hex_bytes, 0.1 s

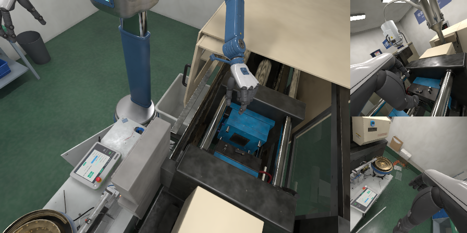R -623 537 785, 0 100 0, -46 0 -89, 136, tips 21 -15 175, 30 148 177, 6 149 178, -18 150 173, -40 147 146. L 351 667 514, 2 89 -46, -32 44 84, 45, tips 22 -20 176, 22 -112 178, 9 -62 106, -14 -57 94, -31 -55 85. Camera 1545, 8 83 55, 100 -10 0

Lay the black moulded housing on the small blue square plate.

8018008008008008000008008008008008008008008008008008008008008008007AE7B48C87A68396CEAAB800800800800800800800800800800800800800800800
